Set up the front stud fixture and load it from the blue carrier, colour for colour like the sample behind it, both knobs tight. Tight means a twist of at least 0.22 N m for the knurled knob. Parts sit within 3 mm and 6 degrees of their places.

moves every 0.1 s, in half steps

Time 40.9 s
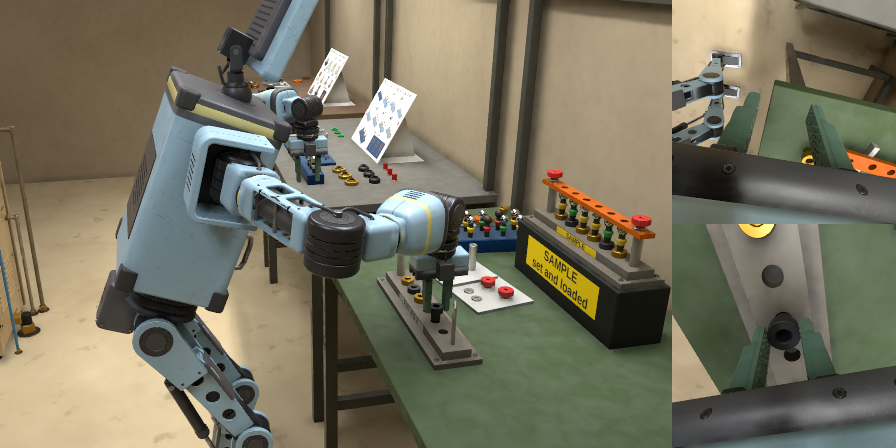C521 R555665564500600500597500523029e502604509 L483648739500600500597500523046e417600781

R500518500e499494498
R500522500e499496498
R500524500
R500516500
R501506502
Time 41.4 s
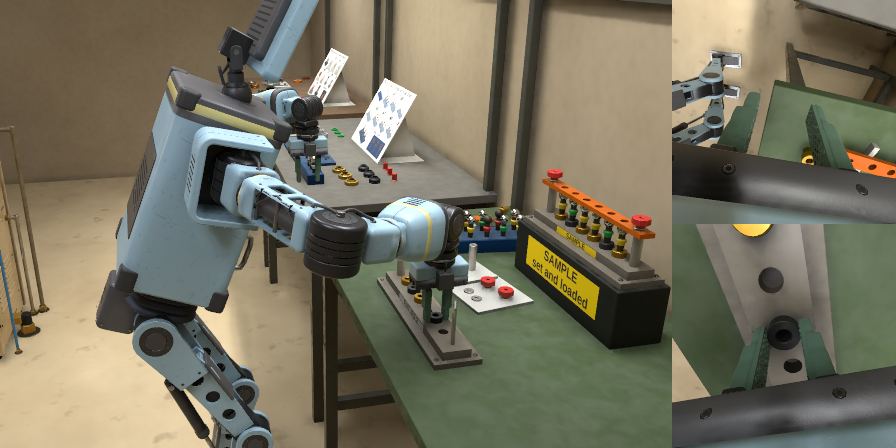C521 R555671564500600500597500523029e502604509 L483648739500600500597500523046e417601781

hold
hold
R500500500502500499515
hold
hold
hold
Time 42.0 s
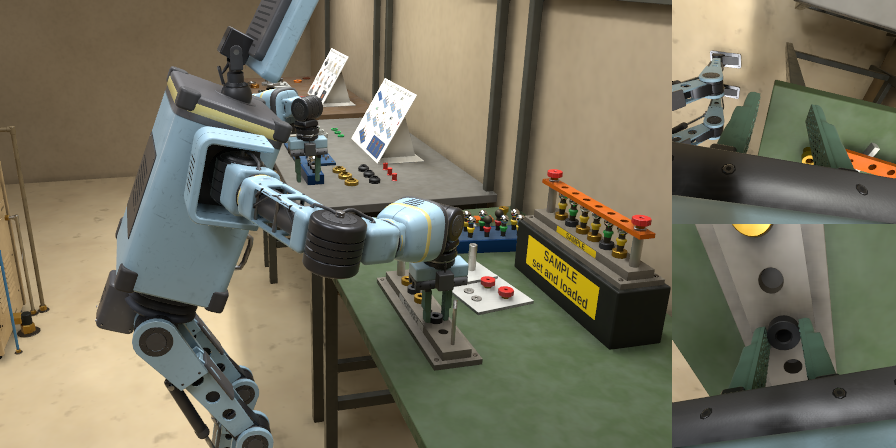C521 R555671564500600501597500523029e502604509 L483648739500600500597500523046e417600781

hold
hold
hold
hold
R500496500500500500494
R500472500
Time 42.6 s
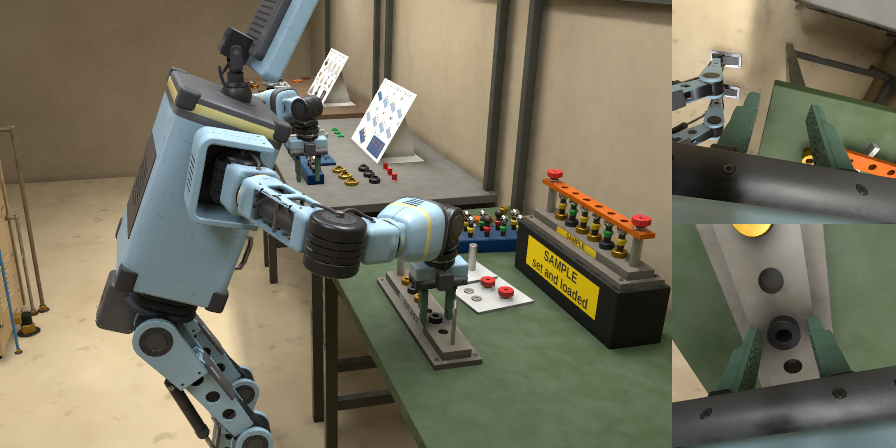C521 R555671564500600501597500523042e502604509 L483648739500600500597500523046e417600781

R502450505
R514452537
R529468572
R540482592
R543488597
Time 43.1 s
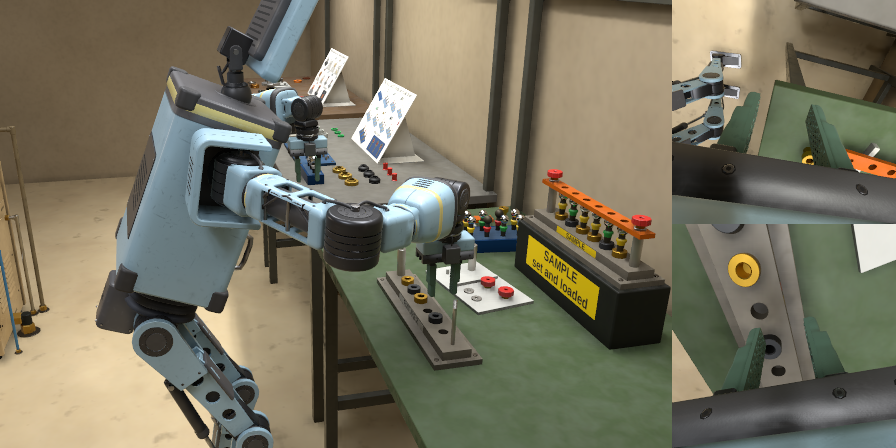C521 R561661577500600501597500523038e512604517 L482648739500600500597500523046e417600781

R541492593
R541492593
R541492593e557496584
R542492595
R542492595
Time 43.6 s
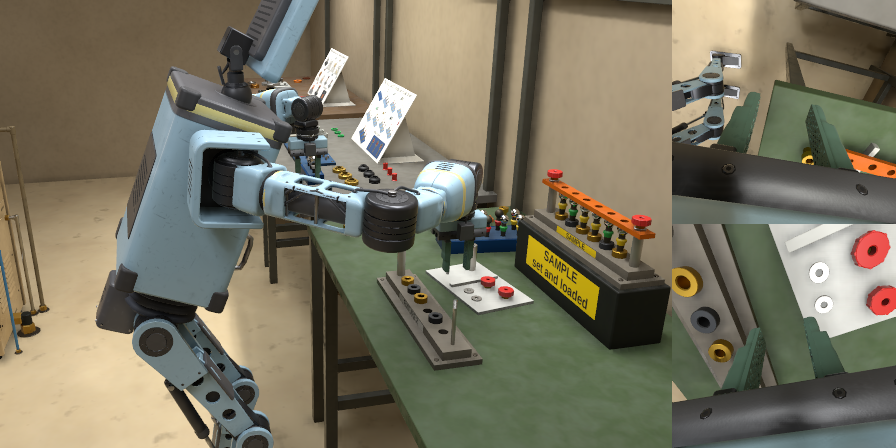C521 R572659603500600501597500523038e528604539 L483648739500600500597500523046e417601781

R541494593
R542492595
R542492595
R542492595
R540494592499500498500
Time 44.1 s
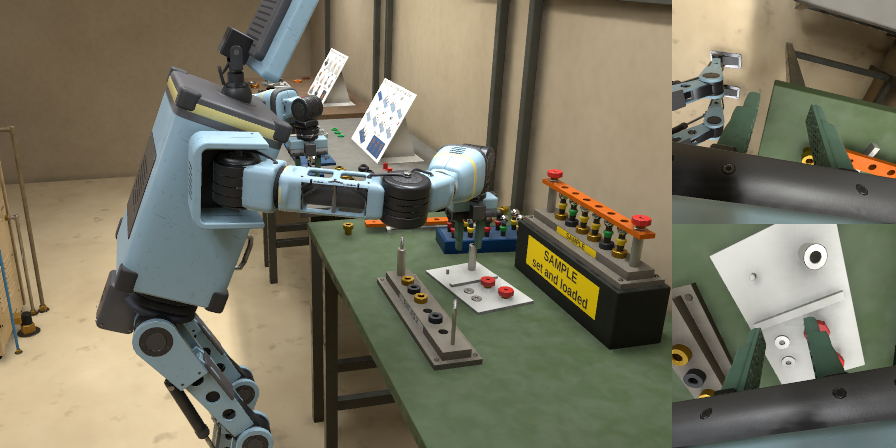C521 R583657629499600501597501523038e536603567 L483648739500600500597500523046e417601781

R535494579
R526496560
R515498530
hold
R502500499
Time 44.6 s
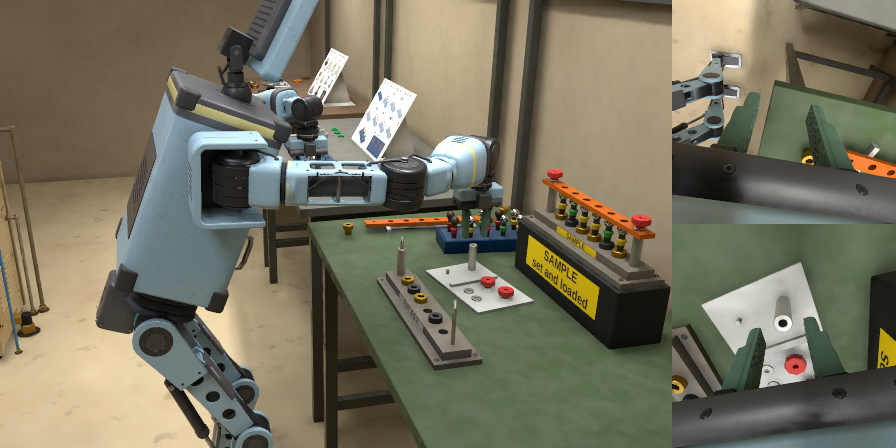C521 R589656642500600500597500523038e537602585 L483648739500600500597500523046e417601781

hold
R500504500
R499524498
R498546496
R499552498
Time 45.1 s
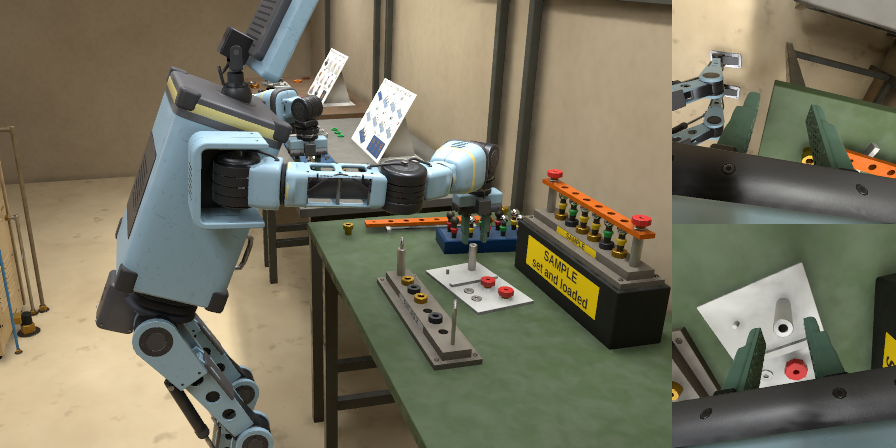C521 R589661641500600500597500523038e536604584 L482648739500600500597500523046e417601781

R500546500
R500528500
hold
hold
R500500500500500500462
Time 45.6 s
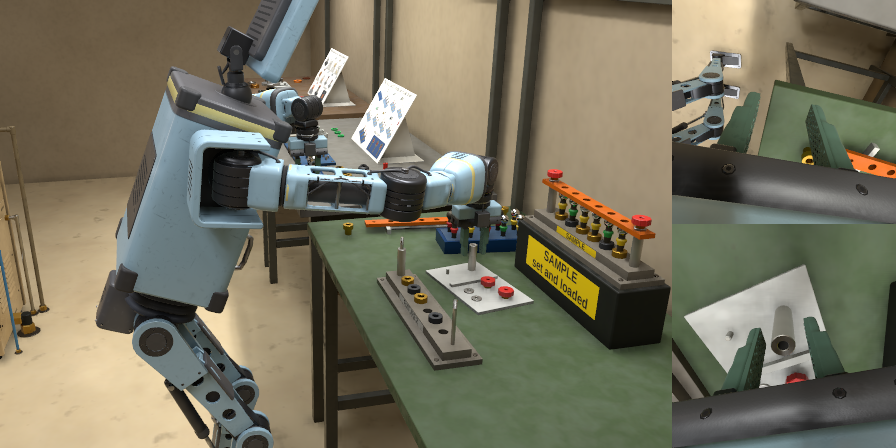C521 R589667641500600500597500523038e536608585 L483648739500600500597500523046e417601781

hold
hold
hold
hold
hold
R500470500
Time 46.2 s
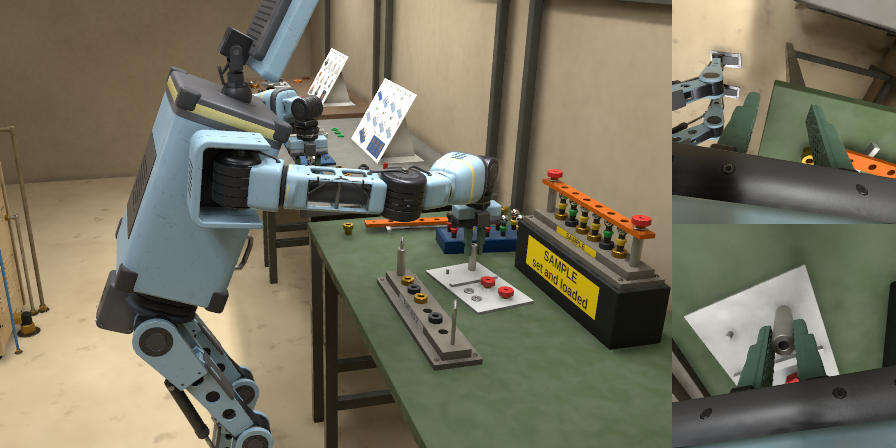C521 R589667641500600500597500523019e536608585 L483648739500600500597500523046e417601781

R498444495
R492436466
R483448436
R479456411
R474466400
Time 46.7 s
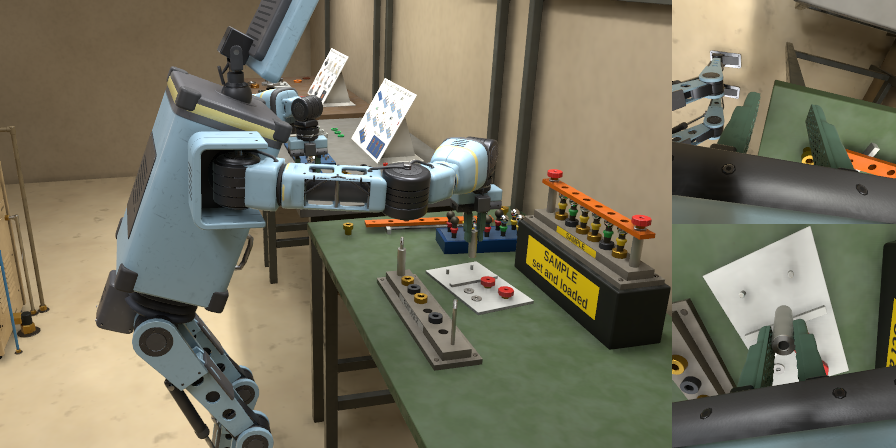C521 R586654629500600500597499523019e537602569 L483648739500600500597500523046e417601781

R472470396
R472470396
R473470398
R472470396
R473472398
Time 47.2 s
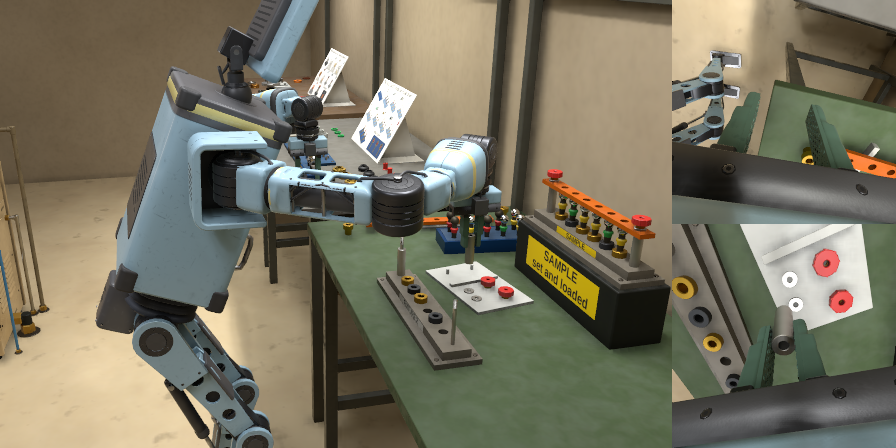C521 R578645602500600501597499523019e530599542 L483648739500600500597500523046e417601781

R473472398
R472470396e453484422
R473470398e448484427
R474472400e447488434
R475472398
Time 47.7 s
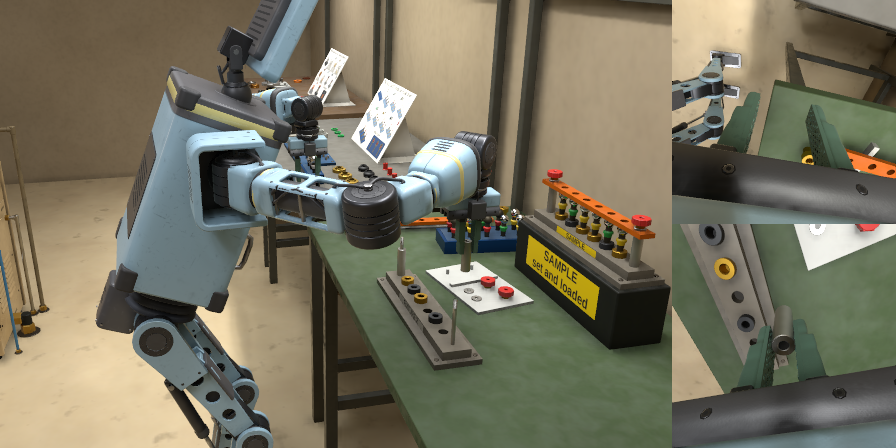C521 R571638574500600501597500523019e516596521 L483648739500600500597500523046e417600781

R473472398
R473470398
R473474398
R474480400
R479494417
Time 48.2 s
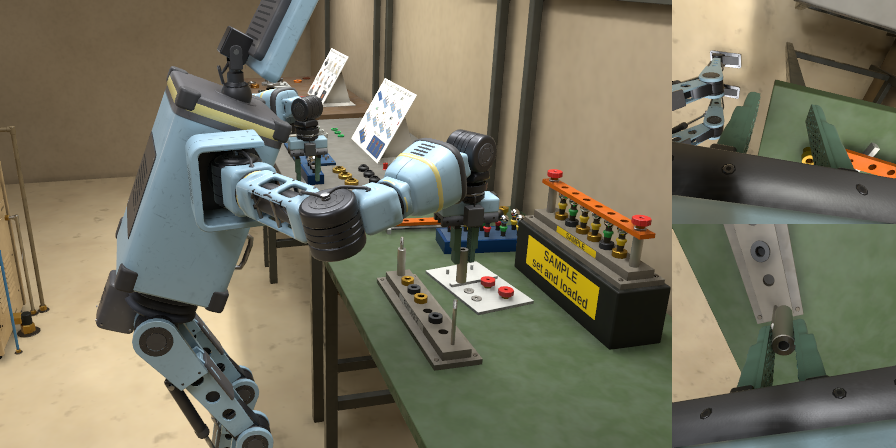C521 R563631547500600501597500523019e500595507 L483648739500600500597500523046e417600781

R483504437
R491506465
hold
hold
hold
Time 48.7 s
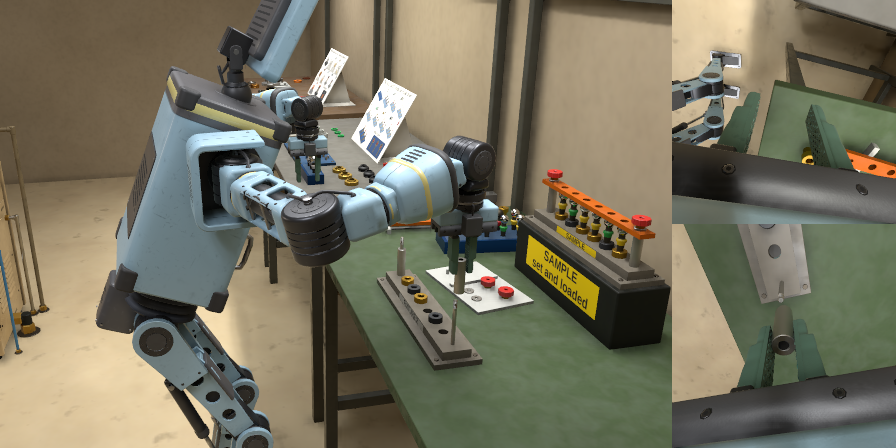C521 R561631538500600500597500523019e494596504 L483648739500600500597500523046e417600781

R497514508
R495526513
R496526511498500501500
R498520505
R499518503
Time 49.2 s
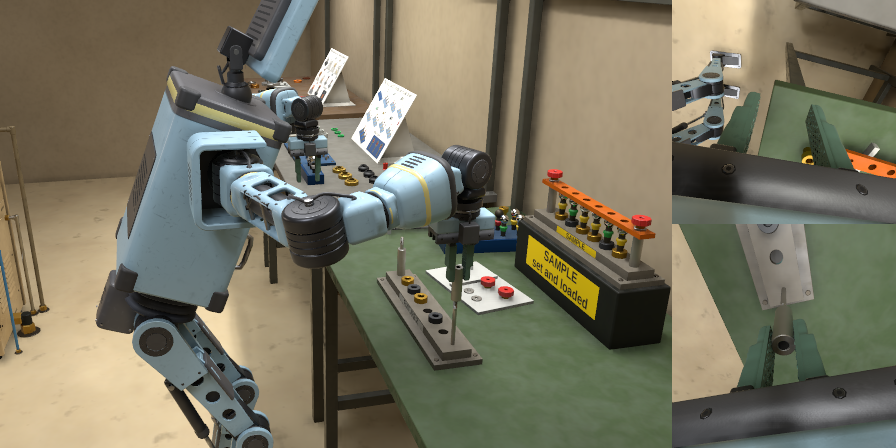C521 R560637540499600499597501523019e494596504 L483648739500600500597500523046e417600781

R500520500
R500528500
R500542500
R500564500
R500580500
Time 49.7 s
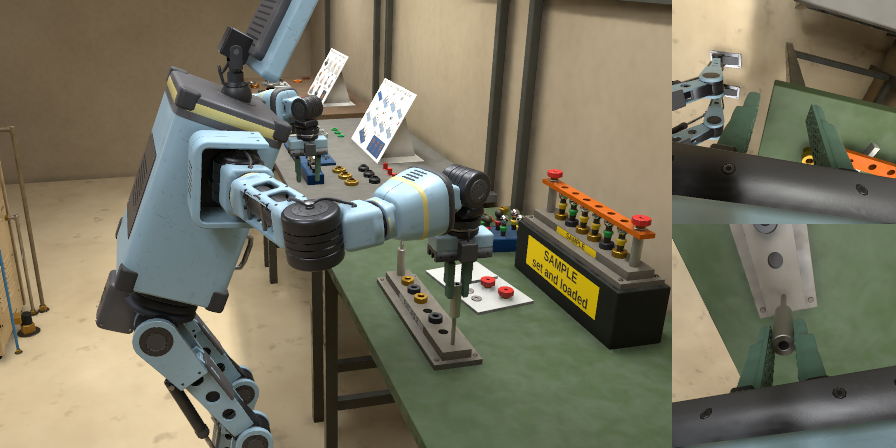C521 R560645540499600499597501523019e493598503 L483648739500600500597500523046e417600781

R500578500502500499500
R500564500
R502538499
hold
hold
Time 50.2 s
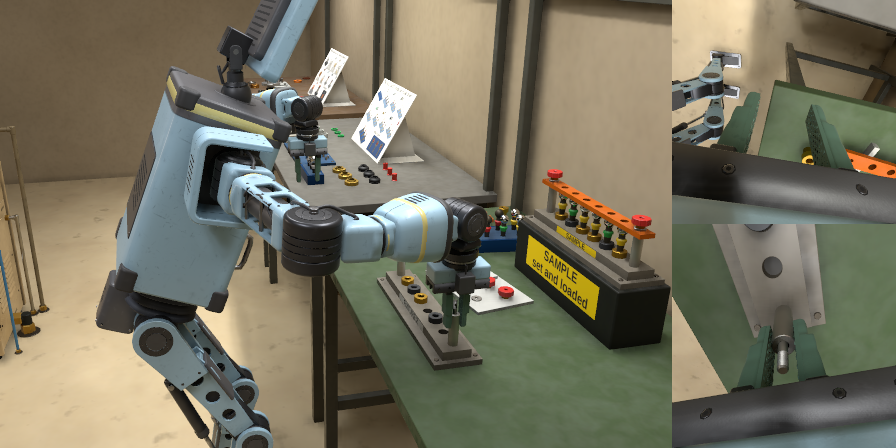C521 R560661540500600500597500523019e493600503 L482648739500600500597500523046e417600781

hold
R500502500500500500516
hold
hold
hold
R500496500 L503502497
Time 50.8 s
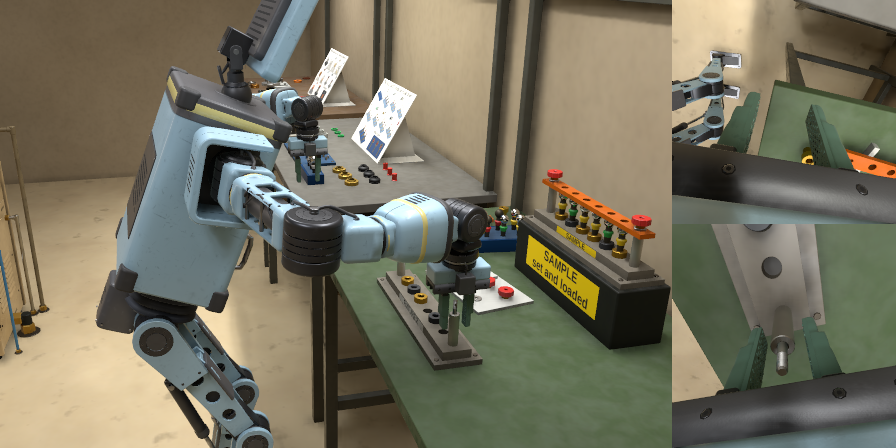C521 R560661540500600500597500523035e493600503 L483648739500600500597500523046e417600781

R500478500 L518510481
R500456500500500500503 L536522462e558510498
R502438499 L551532447
R502430499 L561534436
R503424507e511482504 L565538430
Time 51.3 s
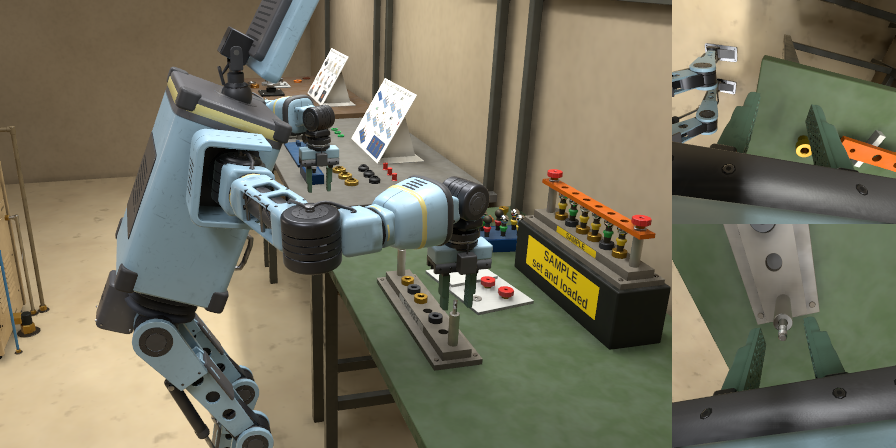C521 R560649540500600500597500523038e493599503 L493654728500600500597500523046e434604779

R505430515 L564540431
R508448527 L564538433
R510476533 L562538433
R508490523 L554532444
R503498507 L541524458
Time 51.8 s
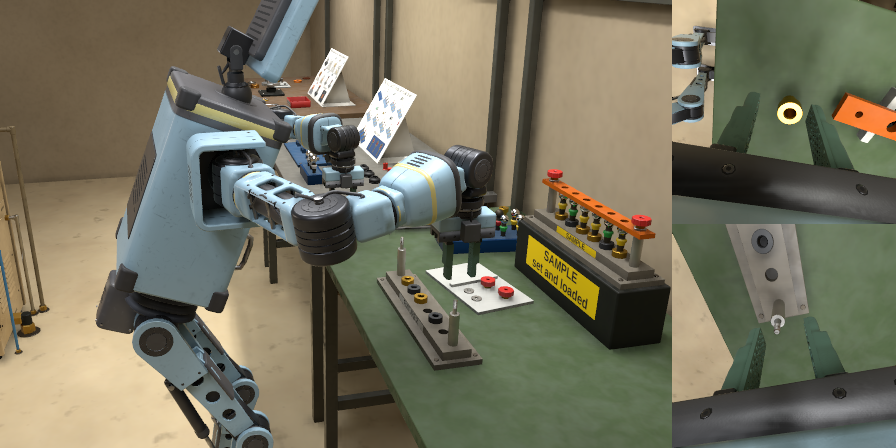C521 R562638546500600500597500523038e498596506 L509664710499600500597501523046e459612769

L520512476
R498500501
hold
hold
L502514499
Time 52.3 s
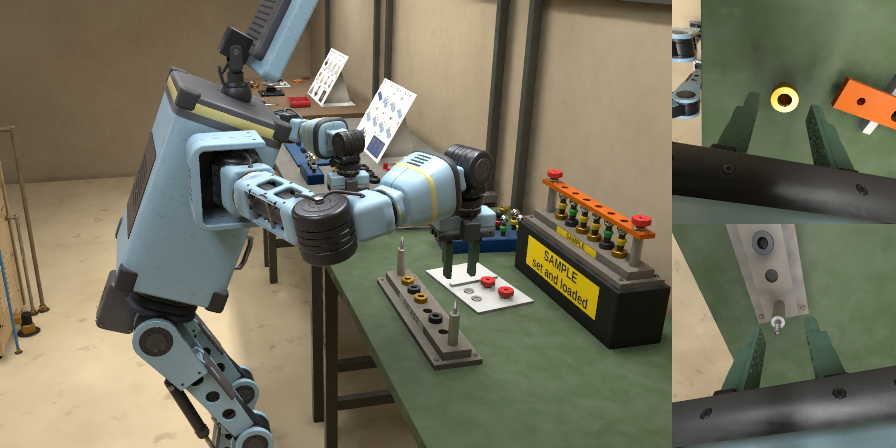C521 R562637546500600500597500523038e498596506 L512666707500600500597500523046e462614767

L502530499e501506497
L502534499
L502528499
L499518498
hold
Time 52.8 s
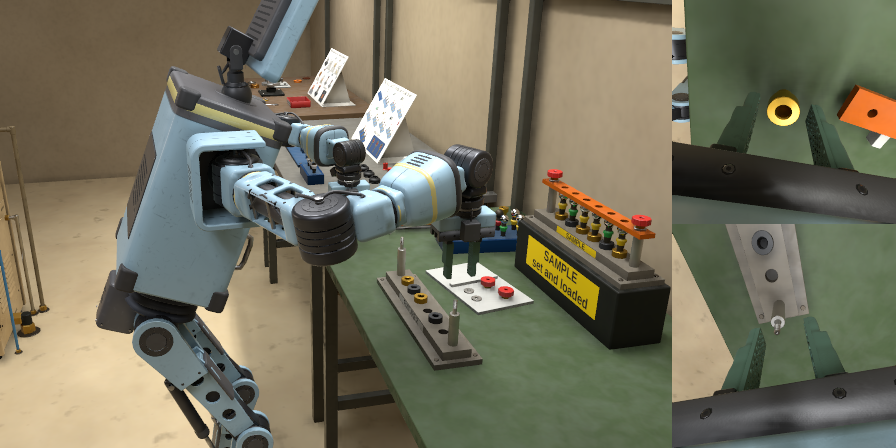C521 R562637546500600500597500523038e498596506 L512673707500600500597500523046e462616766

hold
L500500500500500500460
L500500500500500500460
L500500500500500500463
hold
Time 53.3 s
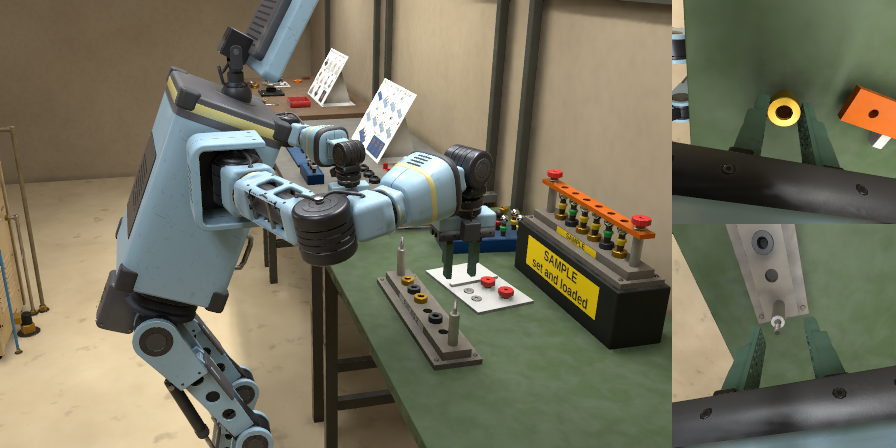C521 R562637546500600500597500523038e498596506 L512673707500600500597500523029e462616766

hold
hold
L502474499500498500500
L504448494500494500500
L512426482500486500500
L518416470500478500500
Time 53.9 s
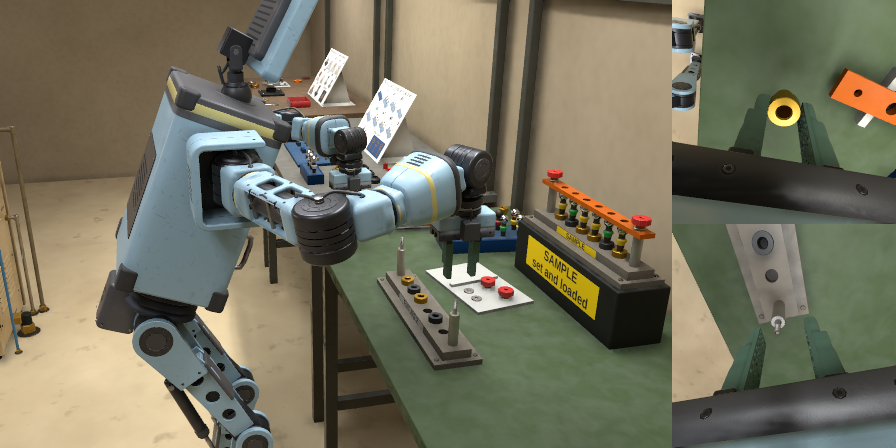C521 R562637546500600500597500523038e498596506 L514661704500600500595500530029e464612766

L523410468500472500500
L522410466500472500500e542456475
L522412466500472500500e541452473
L520414467500472500500e536442473
L516430471500478500500e527440477
